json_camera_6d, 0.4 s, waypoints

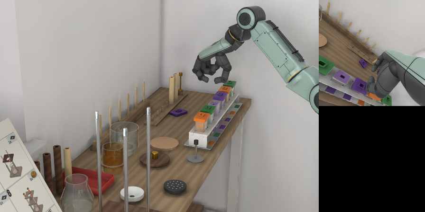R 175 -78 1770, 5 89 45, -89 -16 42, 7, tips 22 38 129, 24 75 131, 8 52 89, -14 49 80. Base. Camera 681, 1 -94 -35
{"arm": {"position": [0.175, -0.078, 1.770], "rotation": [-0.452, 0.424, -0.785, -0.891, -0.162, 0.425], "gripper": 0.007, "thumb": [0.022, 0.038, 0.129], "index": [0.024, 0.075, 0.131], "middle": [0.008, 0.052, 0.089], "ring": [-0.014, 0.049, 0.080]}, "base": [0.000, 0.000, 0.000]}

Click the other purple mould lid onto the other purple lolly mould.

{"arm": {"position": [0.081, -0.083, 1.809], "rotation": [-0.624, 0.273, -0.733, -0.781, -0.258, 0.569], "gripper": 0.007, "thumb": [0.022, 0.037, 0.129], "index": [0.024, 0.075, 0.131], "middle": [0.008, 0.052, 0.089], "ring": [-0.014, 0.049, 0.079]}, "base": [0.000, 0.000, 0.000]}
